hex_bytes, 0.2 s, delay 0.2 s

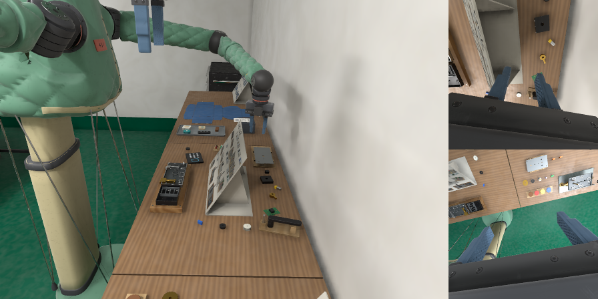R -135 57 594, 0 100 0, 0 0 -100, 110. L 156 452 1169, -1 100 0, 96 1 -28, 42. Base. Camera 745, 1 42 91, 100 -3 0

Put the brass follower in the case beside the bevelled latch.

80080080080080080000077690BA6B7F77EC6369E2800800800
